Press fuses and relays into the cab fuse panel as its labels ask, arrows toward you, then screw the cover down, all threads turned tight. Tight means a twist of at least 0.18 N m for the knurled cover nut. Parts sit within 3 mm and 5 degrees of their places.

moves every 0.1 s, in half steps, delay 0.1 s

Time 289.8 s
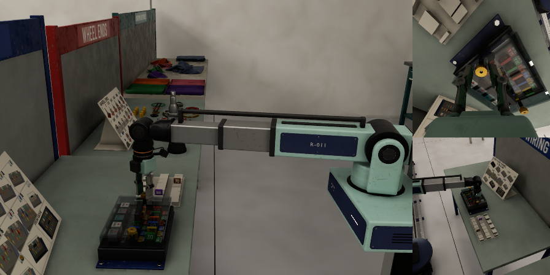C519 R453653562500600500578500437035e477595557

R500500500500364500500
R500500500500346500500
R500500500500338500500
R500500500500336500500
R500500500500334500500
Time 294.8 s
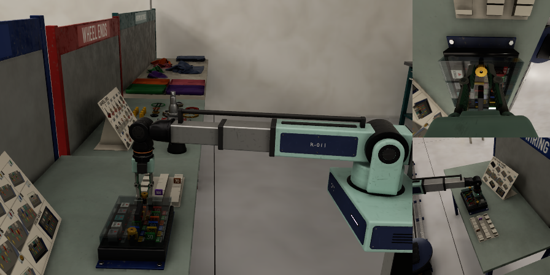C519 R453653562500600500600500492024e477596557

R500500500500616500500
hold
R500500500500528500500
hold
hold
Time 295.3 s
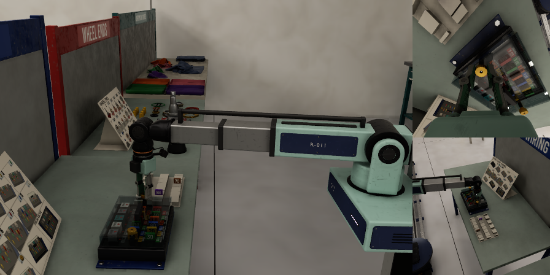C519 R453653562500600500577500436024e477596557

hold
R500500500500500500515
R500500500500500500510
hold
hold
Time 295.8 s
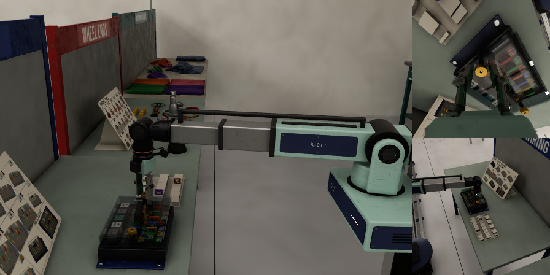C519 R453653562500600500577500436040e477596557

hold
hold
R500500500500492500500
R500500500500450500500
R500500500500402500500
R500500500500364500500
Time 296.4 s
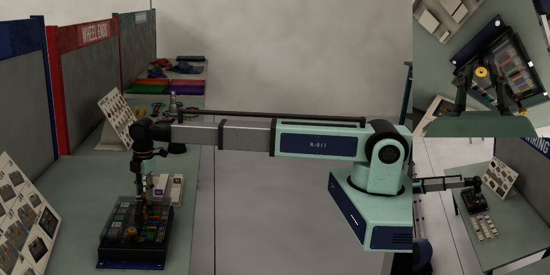C519 R453653562500600500581500441035e477596557

R500500500500346500500
R500500500500338500500
R500500500500336500500
R500500500500334500500
R500500500500334500500
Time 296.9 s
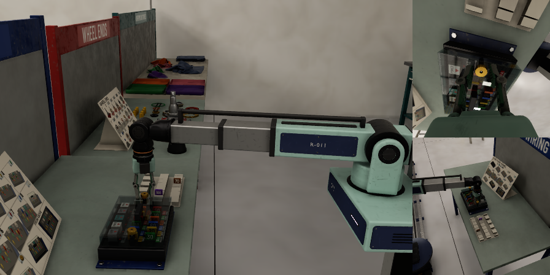C519 R453653562500600500593500536035e477596557

R500500500500334500500
R500500500500336500500
R500500500500336500500
R500500500500334500500
R500500500500334500500
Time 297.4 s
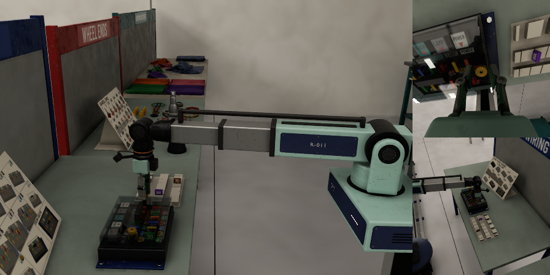C519 R453653562500600500509500600035e477596557

R500500500500334500500
R500500500500334500500
R500500500500334500500
R500500500500336500500
R500500500500336500500
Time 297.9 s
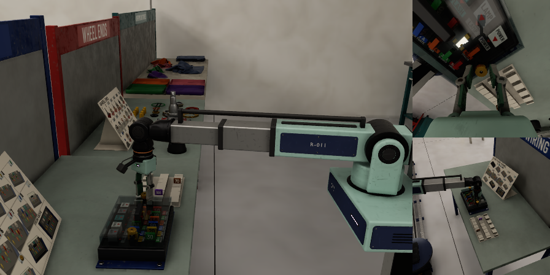C519 R453653562500600500414500550035e477596557

R500500500500336500500
R500500500500334500500
R500500500500334500500
R500500500500342500478
R500500500500384500500
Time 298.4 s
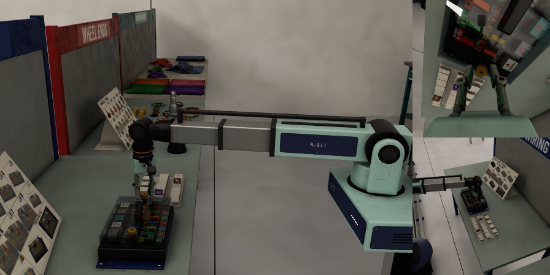C519 R453653562500600500417500444035e477596557

hold
R500500500500472500500
R500500500501498502500
R500500500501546502500
R500500500500598500500
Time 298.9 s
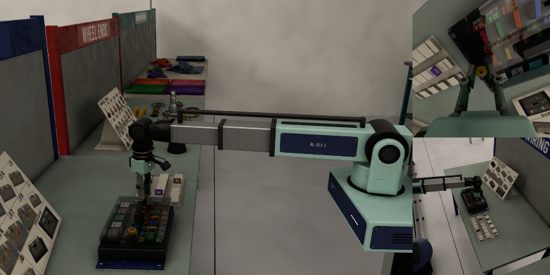C519 R453653562500600500454500411024e477596557

R500500500500636500500
R500500500500656500500
R500500500500662500500
R500500500500664500500
R500500500500664500500
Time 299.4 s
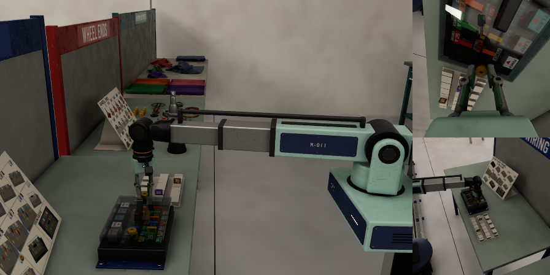C519 R453653562500600500404500474024e477596557

R500502500501666502500
R500502500501666502500
R500502500501666502500
R500500500500666500500
R500500500500666500500
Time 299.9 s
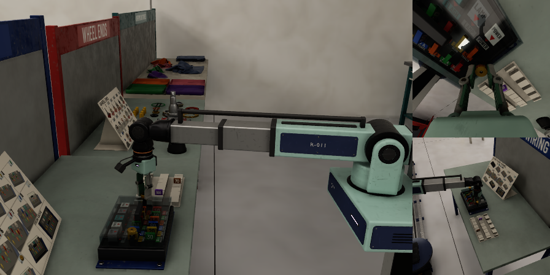C519 R453653562500600500434500575024e477596557

R500500500500666500500
R500500500500666500500
R500500500500666500500
R500500500500666500500
R500500500500664500500
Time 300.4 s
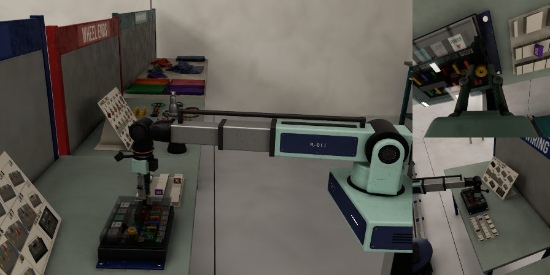C519 R453653562500600500540500592024e477596557

R500500500500664500500
R500500500500666500500
R500500500500666500500
R500500500500666500500
R500500500500658500500
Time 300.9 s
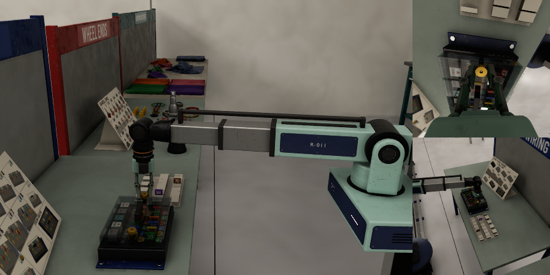C519 R453653562500600500600500504024e477596557

R500500500500616500500
hold
R500500500500528500500
hold
hold
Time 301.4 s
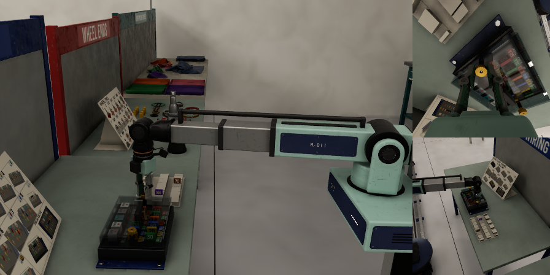C519 R453653562500600500578500437024e477596557

hold
R500500500500528500500
R500500500500556500500
R500500500500578500500
R500500500500582500500
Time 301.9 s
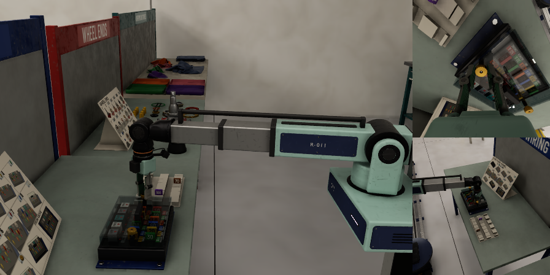C519 R453653562500600500569500428024e477596557

R500500500500564500500
hold
hold
hold
hold
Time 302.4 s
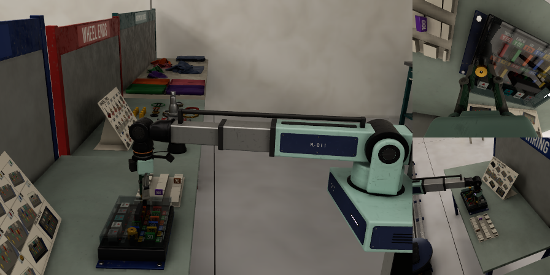C519 R453654562500600500537500407024e477596557

hold
R500500500500524500500
R500500500500546500500
R500500500500564500500
R500500500500570500500
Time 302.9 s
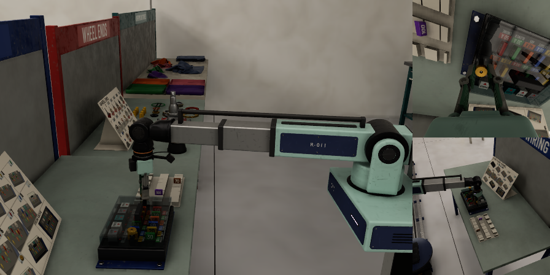C519 R453654562500600500528500404024e477596557

R500500500500554500500
R500500500500534500500
hold
hold
hold
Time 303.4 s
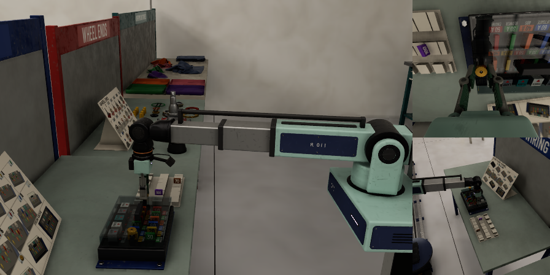C519 R453654562500600500497500400024e477596557

hold
R500500500500502500514
R500500500500502500510
hold
hold
hold
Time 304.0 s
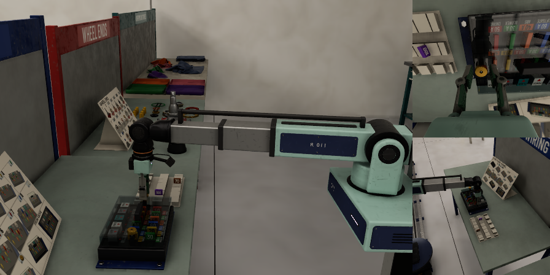C519 R453654562500600500496500400034e477596557

hold
R500498500
R500484500
R502464499
R506432500502500504500
R513402499502500506500
R530384499
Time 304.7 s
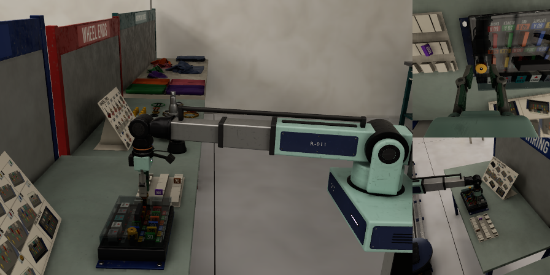C519 R453649562500600500496500400035e478592557

R543380500
R551402498499500498500
R549430499498500494500
R534462499
hold
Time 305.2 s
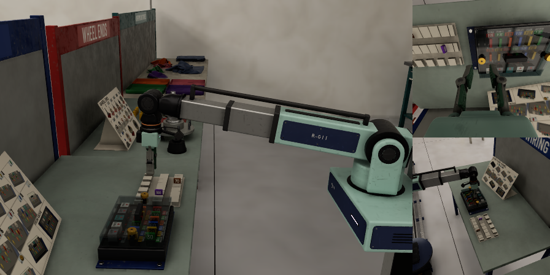C519 R460628562498600501496501400034e486574556

hold
hold
hold
hold
hold
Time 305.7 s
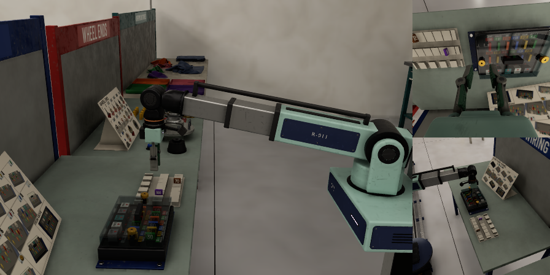C519 R463626562500600500496500400034e487572556

hold
hold
hold
hold
hold
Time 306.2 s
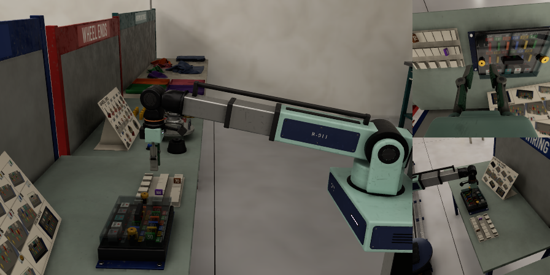C519 R463626562500600500496500400034e487572556

done
